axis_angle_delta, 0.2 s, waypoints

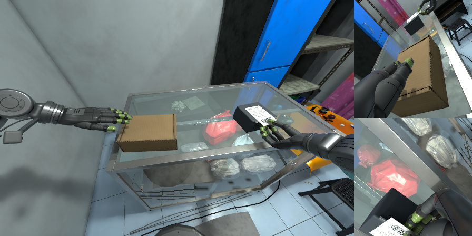R 555 -302 74, 93 38 1, 1 0 -100, 1, tips 15 38 124, 21 53 126, 4 55 125, -12 54 122, -28 55 110. L 417 320 87, 10 -17 -98, -48 85 -20, 30, tips 55 -104 75, 27 -144 97, 5 -153 102, -18 -145 98, -40 -123 85. Base. Head 8 32. Camera 183 13 426, 71 12 -69, 14 -99 -3

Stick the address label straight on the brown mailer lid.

right rotation: -0.57 0.11 -0.81 0.8; gripper: 0.0; thumb: 0.1 1.0 -0.3; index: -0.1 -0.8 -0.3; middle: 0.0 -0.4 -0.2; ring: 0.0 -0.8 0.0; little: 0.0 -0.5 0.0
left position: -0.1 -0.1 0.0; gripper: 2.9; thumb: 0.0 0.0 0.0; index: 0.0 0.0 0.0; middle: 0.0 0.0 0.0; ring: 0.0 0.0 0.0; little: 0.0 0.0 0.0
base: 0.0 0.0 0.0
